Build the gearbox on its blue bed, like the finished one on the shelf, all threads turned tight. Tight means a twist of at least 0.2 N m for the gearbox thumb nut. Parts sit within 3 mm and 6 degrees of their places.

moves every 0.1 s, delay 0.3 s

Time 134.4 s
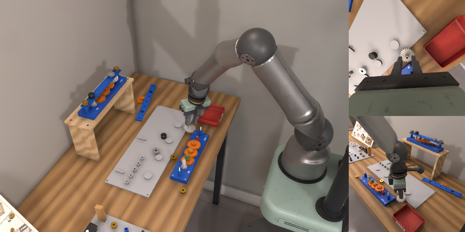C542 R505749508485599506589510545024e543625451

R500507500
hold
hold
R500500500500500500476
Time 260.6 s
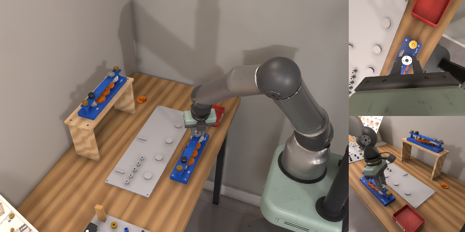C542 R511742486497597523599500511027e551625417

R500501501488500498500
R500501500488500499500
R500502499491500499500
R500502498495500499500
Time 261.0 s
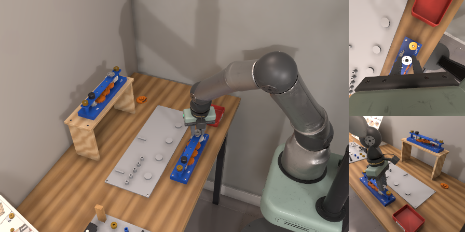C542 R511742487499599512599500512027e549624425

R500502498497500500500
hold
hold
hold
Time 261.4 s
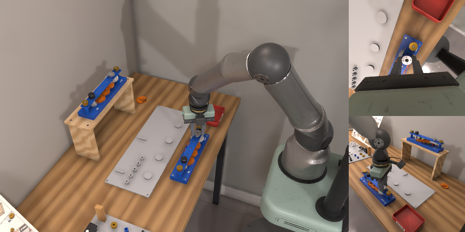C542 R511743486500600502599500512027e548623429

R500502500
R500505500
R501507500
R501507500
